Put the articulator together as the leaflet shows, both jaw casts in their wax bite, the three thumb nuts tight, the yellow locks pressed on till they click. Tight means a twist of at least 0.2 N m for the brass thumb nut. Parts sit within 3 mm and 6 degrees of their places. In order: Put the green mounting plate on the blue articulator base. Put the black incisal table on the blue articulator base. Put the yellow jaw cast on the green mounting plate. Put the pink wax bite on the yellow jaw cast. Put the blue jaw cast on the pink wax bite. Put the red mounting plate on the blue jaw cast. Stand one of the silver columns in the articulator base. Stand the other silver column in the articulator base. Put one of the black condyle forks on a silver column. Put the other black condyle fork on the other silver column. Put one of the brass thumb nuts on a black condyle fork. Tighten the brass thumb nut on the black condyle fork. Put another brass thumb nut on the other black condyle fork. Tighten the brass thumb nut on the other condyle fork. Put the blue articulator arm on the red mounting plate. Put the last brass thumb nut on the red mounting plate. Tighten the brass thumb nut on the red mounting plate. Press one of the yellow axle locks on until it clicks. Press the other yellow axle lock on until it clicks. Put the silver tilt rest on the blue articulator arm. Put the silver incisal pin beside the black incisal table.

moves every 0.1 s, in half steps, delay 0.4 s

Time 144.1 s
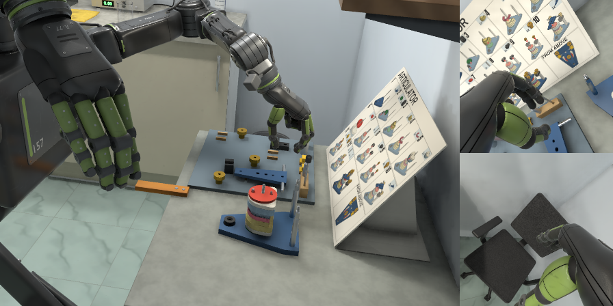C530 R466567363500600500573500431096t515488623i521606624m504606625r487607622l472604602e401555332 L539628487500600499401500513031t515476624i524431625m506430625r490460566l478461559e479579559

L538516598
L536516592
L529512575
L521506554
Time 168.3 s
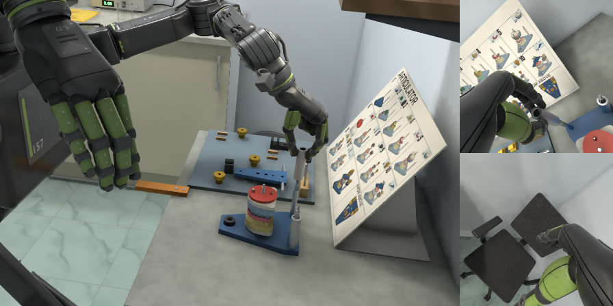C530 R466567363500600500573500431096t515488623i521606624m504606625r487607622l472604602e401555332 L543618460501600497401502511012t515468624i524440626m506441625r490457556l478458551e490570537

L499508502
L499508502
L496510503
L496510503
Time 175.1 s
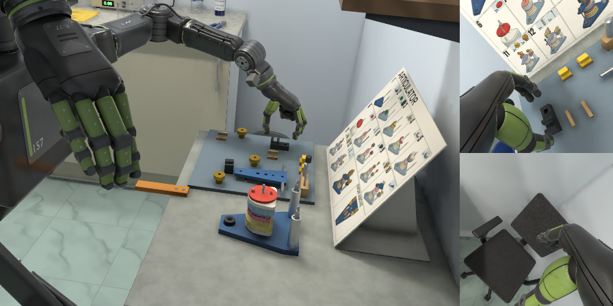C530 R466566363500600500573500431096t515488623i521606624m504606625r487607622l472604602e401555332 L542648539500600499401500513061t515491625i524415626m507415626r490459566l479461559e453590581

hold
hold
L499496497
L500496496
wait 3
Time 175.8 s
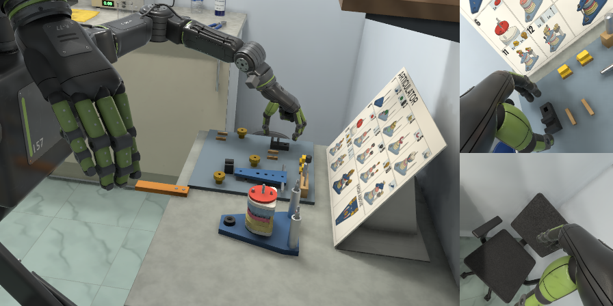C530 R466567363500600500573500431096t515488623i521606624m504606625r487607622l472604602e401555332 L542648539500600499401500514061t515491625i524415626m507415626r490459566l479461559e453590581

L498510499
L498522499
L498526499
L498526499
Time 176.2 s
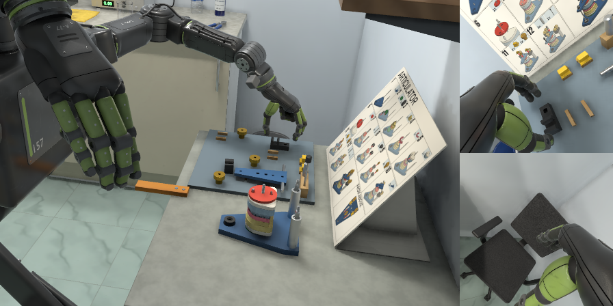C530 R466567363500600500573500431096t515488623i521606624m504606625r487607622l472604602e401555332 L543648538500600499401500514061t515491625i524415626m507415626r490459566l479461559e453590581

L498520499
L498512499
L498504499
hold
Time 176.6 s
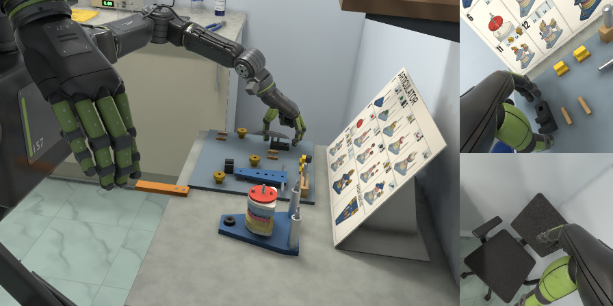C530 R466567363500600500573500431096t515488623i521606624m504606625r487607622l472604602e401555332 L543653538500600499401500514061t515491625i524415626m507415626r490459566l479461559e454591580

hold
Lt500494500i500505500m500506500
Lt501498500i499500500m500501500
Lt501490499i499504500m500505499r500500499l500500499
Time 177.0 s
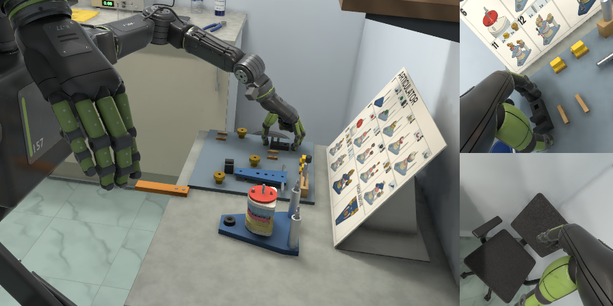C530 R466567363500600500573500431096t515488623i521606624m504606625r487607622l472604602e401555332 L542656538500600499401500514061t515491625i524415626m507415626r490459566l479461559e454591580

Lt500496500i500505500m500506500r500500501l500500501
Lt500496500i500504500m500505500l500500501
Lt500502500m500499500
Lt500491499i500503499m500503499r500500499l501500499
Lt501482497i499507499m499508498r500500497l501500497
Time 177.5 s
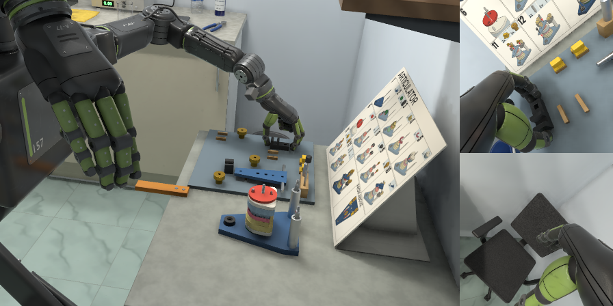C530 R466567363500600500573500431096t515488623i521606624m504606625r487607622l472604602e401555332 L542656538500600499401500514050t515484624i523419626m507420625r490459565l479461559e454591580

Lt502476495i499510498m499511497
Li499511498r500500497l501500497
Lt502477495i499512498m500513497r500500497
Ll501500498
